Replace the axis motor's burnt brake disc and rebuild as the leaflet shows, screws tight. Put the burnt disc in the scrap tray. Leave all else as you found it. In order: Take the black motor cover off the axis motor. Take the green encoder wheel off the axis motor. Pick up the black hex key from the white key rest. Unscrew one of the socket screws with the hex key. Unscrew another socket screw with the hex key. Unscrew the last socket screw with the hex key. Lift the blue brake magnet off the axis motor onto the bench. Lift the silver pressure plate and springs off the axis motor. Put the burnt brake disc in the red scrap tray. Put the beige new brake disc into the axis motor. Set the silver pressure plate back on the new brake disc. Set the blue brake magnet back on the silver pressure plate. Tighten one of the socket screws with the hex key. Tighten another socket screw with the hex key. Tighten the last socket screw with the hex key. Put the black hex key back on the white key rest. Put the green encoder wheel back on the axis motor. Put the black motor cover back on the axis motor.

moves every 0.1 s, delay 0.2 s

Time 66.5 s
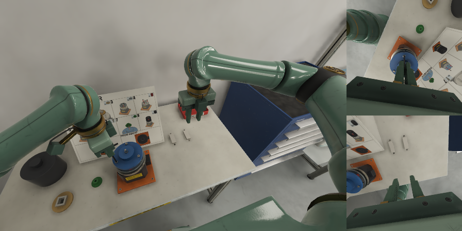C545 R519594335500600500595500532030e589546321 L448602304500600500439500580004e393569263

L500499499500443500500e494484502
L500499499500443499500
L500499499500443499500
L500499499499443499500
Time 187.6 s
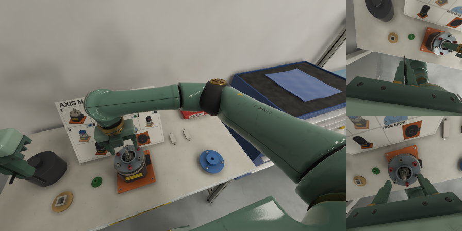C545 R456614312500600500594500533070e528558319 L413582280500600500595500532004e368522224

R501522499501500500500
R500511499
hold
R500500500
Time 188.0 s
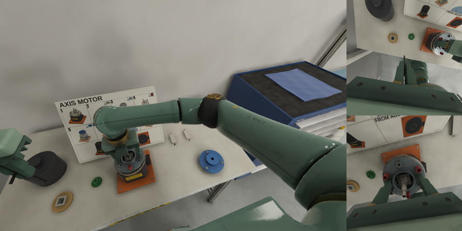C545 R456624312500600500594500533070e528565317 L413582280500600500595500532004e368522224

R500500500500500500460
R501500500500500500460
R501499499500500500460
R501499499500500500490
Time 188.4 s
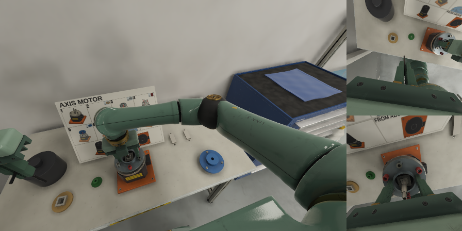C545 R456625312500600500594500533057e528565317 L413582280500600500595500532004e368522224

R500498500500500500490
R500495500500500500490
R500489499
R500482499
R500477500
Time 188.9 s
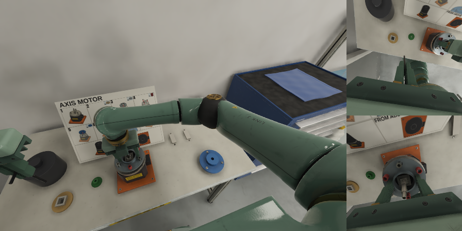C545 R456623312500600500594500533058e528564317 L413582280500600500595500532004e368522224

R500470499
R500466500
R500467500
R500473499
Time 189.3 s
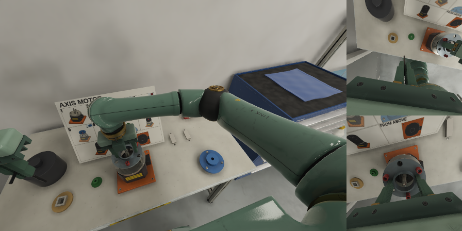C545 R456612312500600501594500534058e528556319 L413582280500600500595500532004e368522224

R500483499
hold
R500498500
R500498500
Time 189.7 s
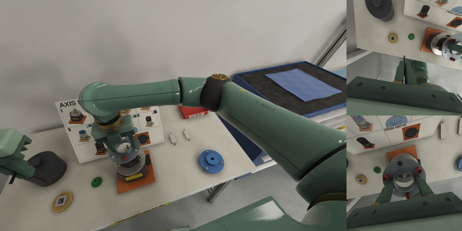C545 R456605312500600500594499533058e528551320 L413582280500600500595500532004e368522224

hold
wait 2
R501497499
hold
hold
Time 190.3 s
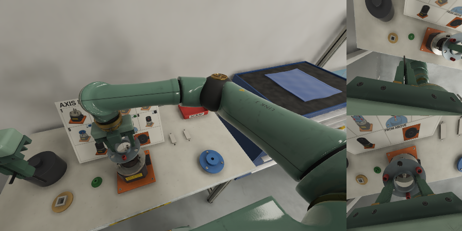C545 R456605312500600500594499534058e528551320 L413582280500600500595500532004e368522224

hold
R515495502
R530492504e529499511
R544493506
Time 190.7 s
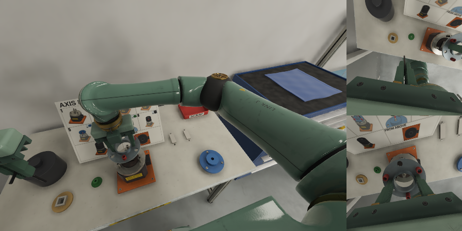C545 R458605312501600501594499534058e530551321 L413582280500600500595500532004e368522224

R551496507
R554498507
R554501507
R554506507e553507500
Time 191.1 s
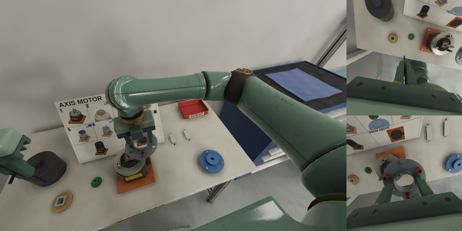C545 R477603315500600501594500534058e549550326 L413582280500600500595500532004e368522224

R552513507
R546524506500500499500
R538535505
R527544503
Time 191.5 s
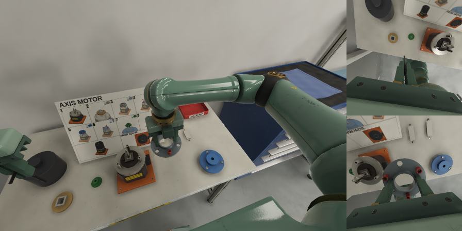C545 R498609319500600501594500534058e570555325 L413582280500600500595500532004e368522224

R516549501500500499500
R508551500
R503552500
R501551500e498533485
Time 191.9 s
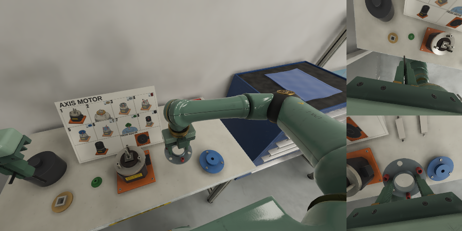C545 R506629320501600501594499534058e577567320 L413582280500600500595500532004e368522224

R500548499
R501538499
R500527499
R500516499
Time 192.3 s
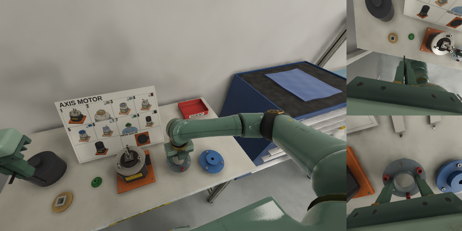C545 R506649320501600500594499533058e576579314 L413582280500600500595500532004e368522224

R500511499
R500505500
hold
hold
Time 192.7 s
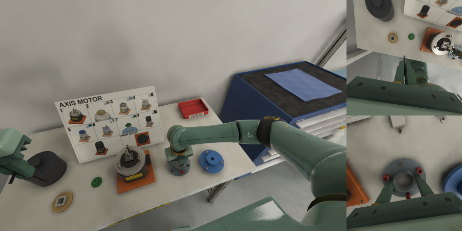C545 R506654320500600501594500533058e575582313 L413582280500600500595500532004e368522224

R500498500500500500500
hold
hold
hold
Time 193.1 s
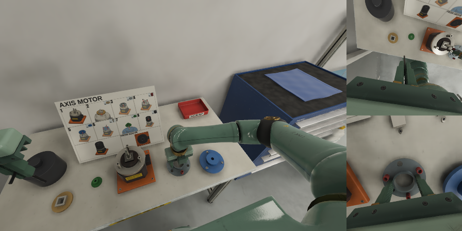C545 R506654320500600501594500533058e575581312 L413582280500600500595500532004e368522224

R500500499500500500512
hold
R500500499
hold
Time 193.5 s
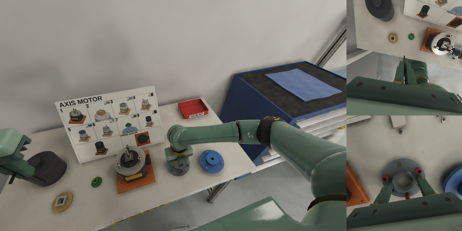C545 R505654320500600501594500533070e575582313 L413582280500600500595500532004e368522224

R501499500
R501488500501500499500
R500474499
R499461499
R499453500
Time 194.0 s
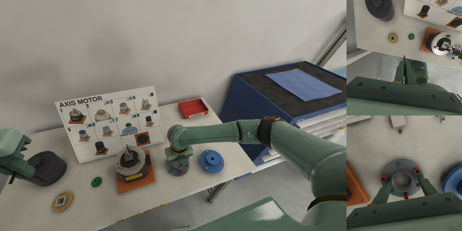C545 R506652320501600501594499533070e575581313 L413582280500600500595500532004e368522224

R498448500499500500500
R497447499
R491448498
R485450497500500500496
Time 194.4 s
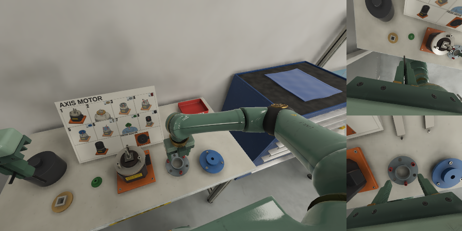C545 R505632320501600501594499534070e577568319 L413582280500600500595500532004e368522224

R475455496
R467460495499500500493
R459470494
R454478493499500500495
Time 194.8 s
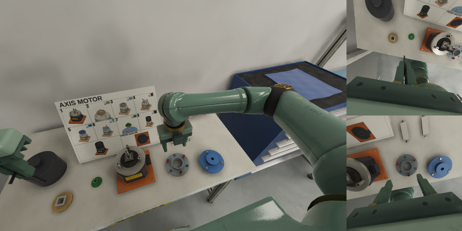C545 R498612318500600502594499534059e568556325 L413582280500600500595500532004e368522224

R451487492e451494501
R450493492500500501495
R449498492
R450499492500500501497
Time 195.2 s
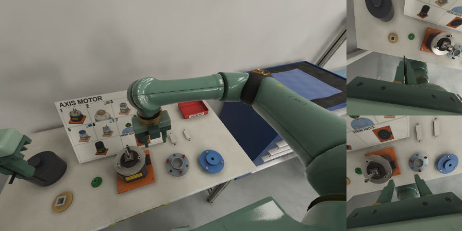C545 R482604316501600500594499534054e552552326 L413582280500600500595500532004e368522224

R457500492
R466500494
R480500497e481504492
R492500499
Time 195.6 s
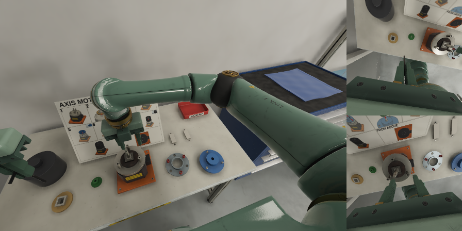C545 R460604312501600500594499534046e530550321 L413582280500600500595500532004e368522224

hold
hold
R501517501
R501533501
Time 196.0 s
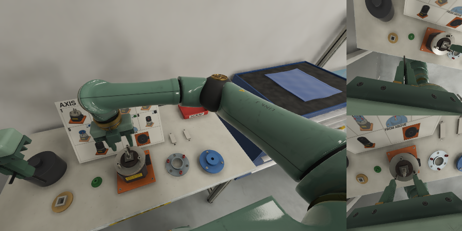C545 R456604312500600500594500534046e528552320 L413582280500600500595500532004e368522224

R501543500
R501542500
R501534500
R501524499501500500500
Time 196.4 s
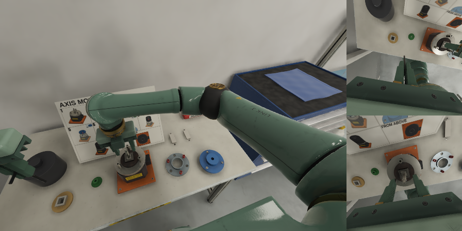C545 R456617312500600500594500534046e528562318 L413582280500600500595500532004e368522224

R500512499
hold
hold
R500499500500500501460
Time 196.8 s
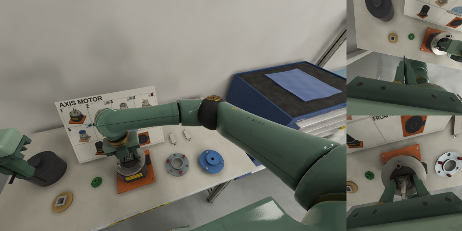C545 R456626312501600500594499533046e528566316 L413582280500600500595500532004e368522224

R500500500500500500460
R501500500500500500466
hold
R501499500
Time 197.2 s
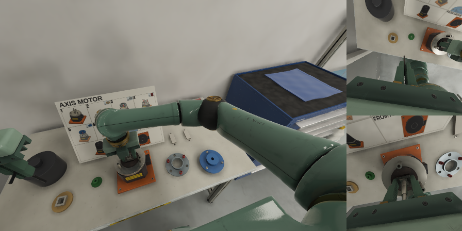C545 R456626312500600500594500533032e528566317 L413582280500600500595500532004e368522224

R501495500
R501489499
R500480499
R500474500e500487504
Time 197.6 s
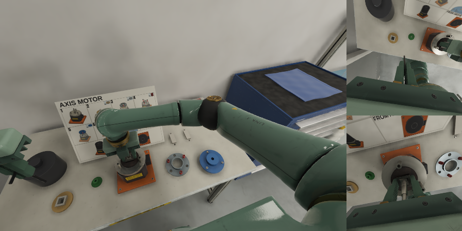C545 R456625312500600500594500534032e528564317 L413582280500600500595500532004e368522224

R500467500e500483505
R500464500
R500462499
R500463499
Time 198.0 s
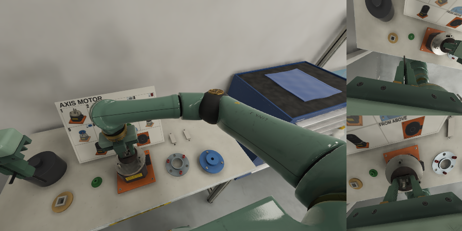C545 R456616312500600500594500534032e528560319 L413582280500600500595500532004e368522224

R500467499
R500472499
R500483500
hold
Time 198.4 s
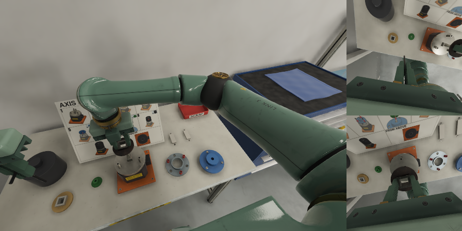C545 R456600312500600501594500534032e528547321 L413582280500600500595500532004e368522224

hold
hold
hold
hold
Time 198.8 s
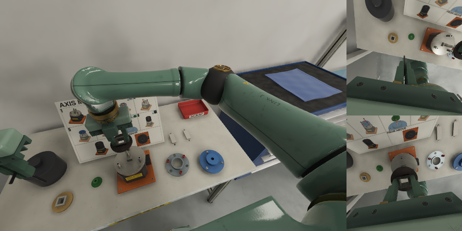C545 R456597312500600501594499534032e528546321 L413582280500600500595500532004e368522224

B500499503
B502497513
R501499499 B504493527
B505490541
B506487554
B508485564
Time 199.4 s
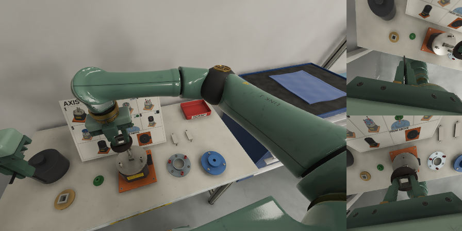C545 R456597312500600501594499534032e526546322 L413582280500600500595500532004e369522222

B510483571
B510482575
B510481578
B510482575
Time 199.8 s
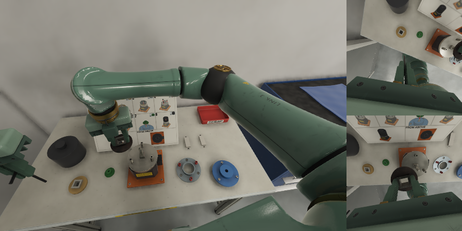C545 R456597312500600501594499534032e528546321 L413582280500600500595500532004e368522224

B510483571
B508485562
B507487552
B505491539
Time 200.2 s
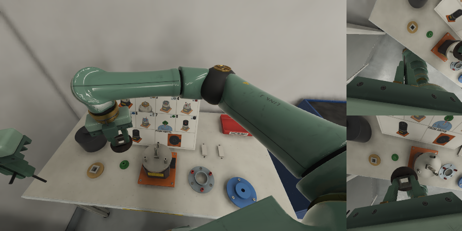C545 R456597312500600501594499534032e526546322 L413582280500600500595500532004e368522222

B503494525
hold
hold
hold
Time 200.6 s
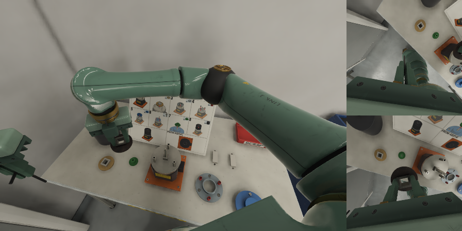C545 R456597312500600501594499534032e528546321 L413582280500600500595500532004e368522224

hold
R515499504
R532499509
R546499514
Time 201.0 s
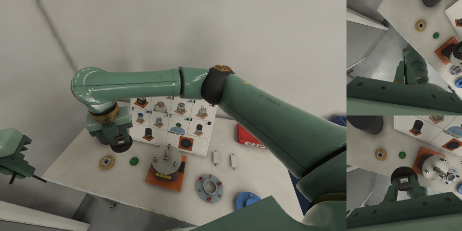C545 R457597312500600500594500534032e530546322 L413582280500600500595500532004e368522224

R551500515e549503511
R553500516e552504508
R554500516e553503504
R554499516
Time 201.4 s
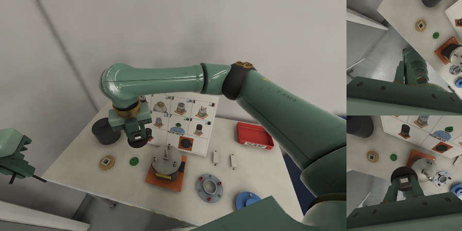C545 R475597318499600501594500534032e549547327 L413582280500600500595500532004e368522224

R555499516
R554500516
R554500516e551502490
R554499516e551504486
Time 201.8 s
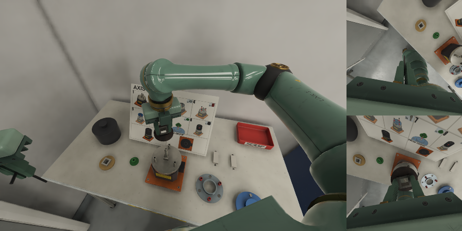C545 R497597325500600501594500534032e572548326 L413582280500600500595500532004e368522224

R554499516
R554499516499500500500
R555500516
R555500516
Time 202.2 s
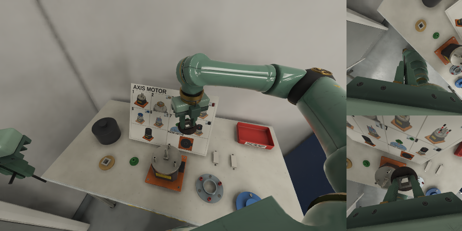C545 R516597331500600501594500534032e588548321 L413582280500600500595500532004e368522224

R554500516
R553499515
R554499516
R554499516
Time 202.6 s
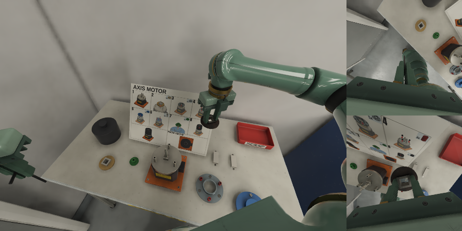C545 R541597339499600500594501534032e609547308 L413582280500600500595500532004e368522224

R553500516
R553499516
R553500515
R554500515
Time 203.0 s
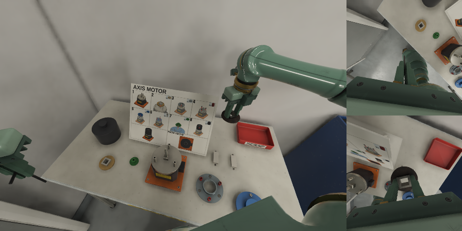C545 R560597345499600500594501534032e617545300 L413582280500600500595500532004e368522224

R554501515
R552504516
R551510515
R548520514
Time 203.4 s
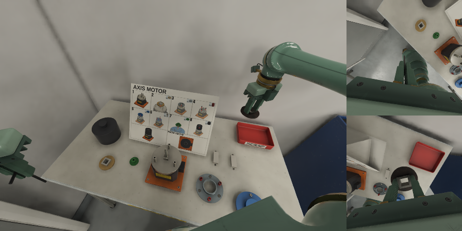C545 R585597353499600500594501534032e624543291 L413582280500600500595500532004e368522224

R543529512
R535539510
R525546508
R514551505501500499500
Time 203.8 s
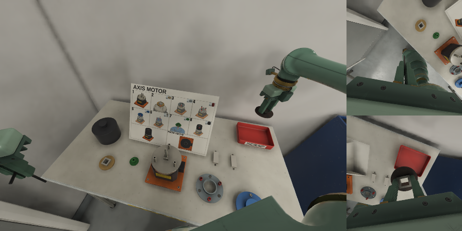C545 R602605358499600499594501534032e625544290 L413582280500600500595500532004e368522224

R507552502
R502545500
R499535499
R498520499
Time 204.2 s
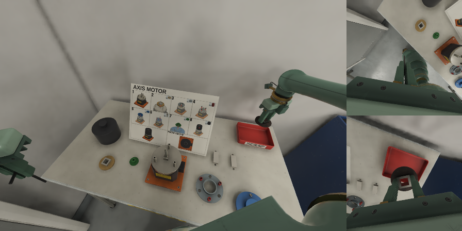C545 R610628361500600499594500534032e621552293 L413582280500600500595500532004e368522224

hold
hold
hold
hold
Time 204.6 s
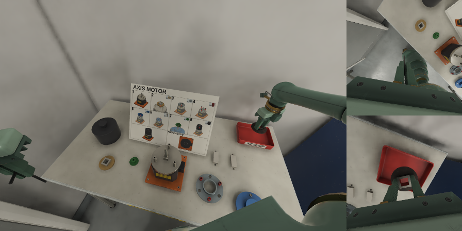C545 R610635361500600500594500534032e620554294 L413582280500600500595500532004e368522224

hold
R499500501
R498500501
hold
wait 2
